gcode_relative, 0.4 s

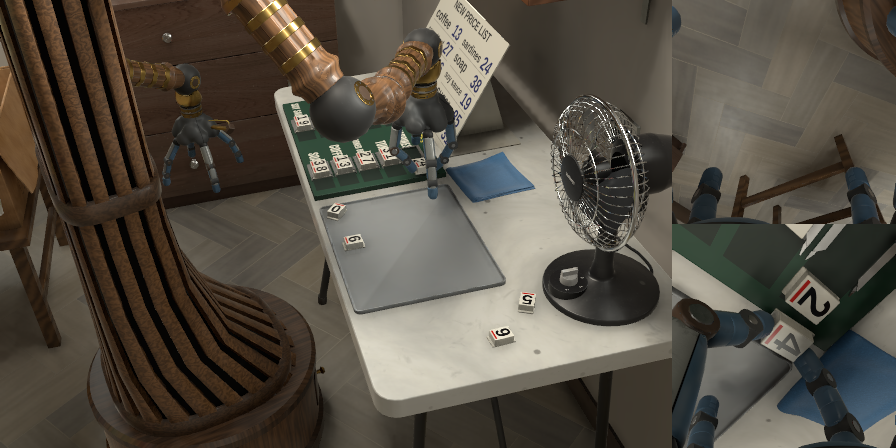R 556 -211 788, -1 0 -100, 93 -37 -1, 30, tips 0 -25 177, 115 0 177, 0 25 178, -116 0 177. L 198 419 567, 0 0 -100, 0 -100 0, 195, tips 0 110 179, 110 0 179, 0 -110 179, -110 0 179. Base. Camera -242 -1572 1774, 31 75 -58, 90 -44 -8

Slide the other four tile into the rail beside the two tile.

T1 G91 G1 X0.5 Y1.2 Z-2.8 A-0.1 B-0.2 C-0.2 S15.7
